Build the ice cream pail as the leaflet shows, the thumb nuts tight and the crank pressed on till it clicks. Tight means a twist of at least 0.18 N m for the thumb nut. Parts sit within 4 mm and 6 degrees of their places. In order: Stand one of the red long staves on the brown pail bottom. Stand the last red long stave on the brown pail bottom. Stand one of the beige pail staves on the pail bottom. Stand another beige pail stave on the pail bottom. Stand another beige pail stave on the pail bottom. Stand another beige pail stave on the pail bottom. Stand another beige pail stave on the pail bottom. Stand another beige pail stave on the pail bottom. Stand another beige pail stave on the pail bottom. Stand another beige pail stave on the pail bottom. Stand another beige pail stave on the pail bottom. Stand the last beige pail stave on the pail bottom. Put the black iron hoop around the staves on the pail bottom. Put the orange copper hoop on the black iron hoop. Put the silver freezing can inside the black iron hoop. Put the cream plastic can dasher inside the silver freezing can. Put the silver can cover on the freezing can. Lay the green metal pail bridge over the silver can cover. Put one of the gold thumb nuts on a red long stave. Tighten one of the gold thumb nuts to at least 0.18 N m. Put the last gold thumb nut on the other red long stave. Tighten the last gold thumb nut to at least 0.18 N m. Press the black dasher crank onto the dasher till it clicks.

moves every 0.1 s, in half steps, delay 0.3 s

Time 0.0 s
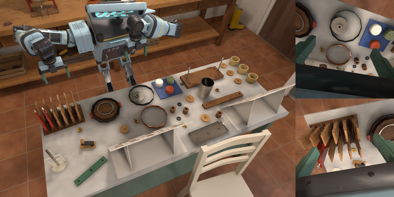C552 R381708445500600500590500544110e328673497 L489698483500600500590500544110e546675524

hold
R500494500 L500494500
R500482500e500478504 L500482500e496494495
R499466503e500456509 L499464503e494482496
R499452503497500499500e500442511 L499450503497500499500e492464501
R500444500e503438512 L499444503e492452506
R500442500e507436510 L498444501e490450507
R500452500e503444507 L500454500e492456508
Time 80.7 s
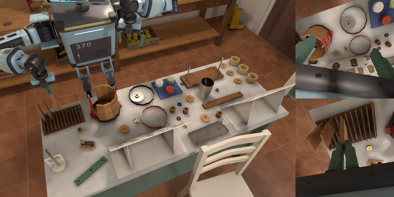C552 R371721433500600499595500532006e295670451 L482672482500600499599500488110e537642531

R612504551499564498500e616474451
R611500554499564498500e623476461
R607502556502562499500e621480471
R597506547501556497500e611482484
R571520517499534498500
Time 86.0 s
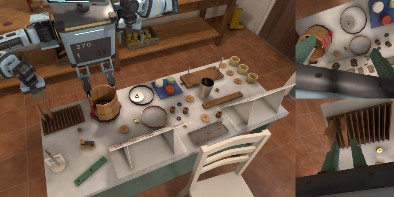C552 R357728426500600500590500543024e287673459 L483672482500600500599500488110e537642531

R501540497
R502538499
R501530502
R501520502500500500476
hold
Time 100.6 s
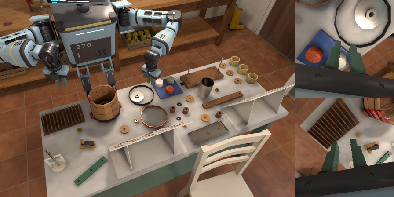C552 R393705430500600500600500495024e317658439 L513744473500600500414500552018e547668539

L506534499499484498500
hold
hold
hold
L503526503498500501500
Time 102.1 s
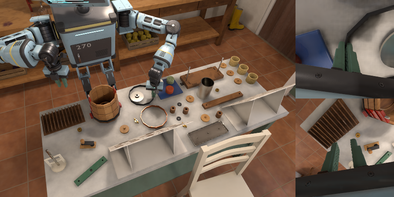C552 R393705430500600500600500495024e317658439 L519775473500600500401500511003e547682535

L498442496e503468512
L494408492e505458515
R501504502500496500503 L490392491e504456514
R510498509500474500500 L479384481500504500500e499452503
R522500516500448500495 L464390477500508500500e493454488
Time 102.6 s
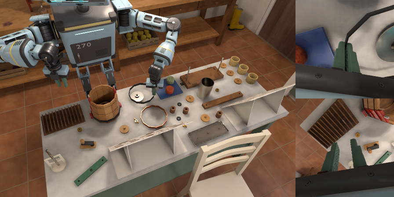C552 R393705430500600500600500495024e317657439 L519767473500600500401500511003e547678536

R531504521500424500500 L457394473501510502500e488456477
R536504523500408500500 L455392467501510502500e482452469
R539506529500400500500 L452394466501510502500
R540502531500398500500 L447398464500512500500
R537504530500398500500e540506487 L432432454500514500500
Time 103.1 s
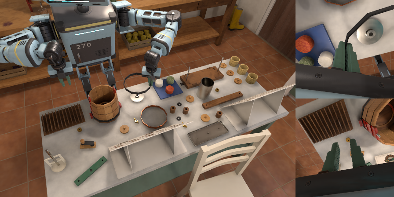C552 R398705433500600500592500539022e321658437 L512737467500600500401500517003e546666535

R538500527500400500500e536502488 L416464438501518502500
R538500527502400499500e541506489 L407488432501520502500
R541502528500398500500e545508489 L403496429498522501500
R539504529500398500500e546508491 L401500428498520501500
R539506529500400500500e544510491 L399498429499520503500
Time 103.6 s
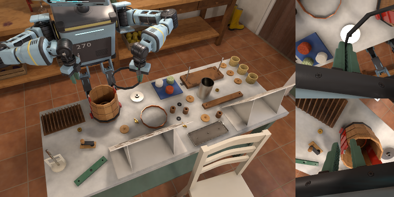C552 R409706441500600500523500597022e332659434 L493719454500600501405500530003e537657520

R536506528500404500500e542510492 L400496430501520502500
R533506525500410500500e541510495 L407496432500520500500
R526504519500430500500 L428500446498516501500
R519500513499452498500 L453500464498512501500
R510502509500476500500 L479504483
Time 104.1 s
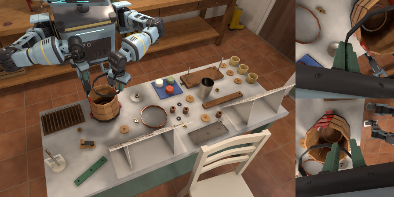C552 R419707448499600500436500577022e344661431 L467718435500600501412500548003e516656497

R503500503500492500500
hold
L501500502501500502500
R500502500
R500518500 L502500499501502502500
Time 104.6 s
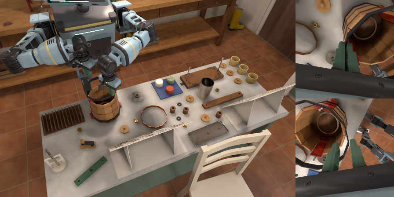C552 R423707451500600500416500553022e349663431 L458719428501600500416501554003e504658489

R500536500 L505502498
R500542500
R500538500 L503500501501500502500
R500534500
R500532500 L498500501
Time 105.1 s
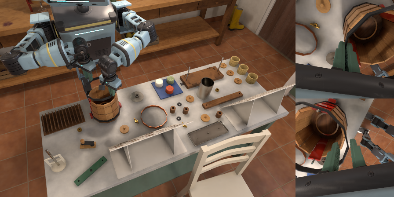C552 R423712451500600500416500554022e349665430 L458719428500600500416500555003e505658489

R508518494 L491500504
R514506492 L484500509500500500515
R512502493 L485500511500500500509
L487500510501500502512
R505498496499500498500 L488500507
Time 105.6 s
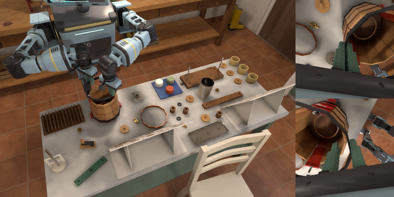C552 R423720450500600500416500554024e349670430 L458719428500600500416500555003e505658489

hold
L493500503
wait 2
R504512498 L493510505
R504526500e499508498 L492524506
R505540498e499514498 L492540506
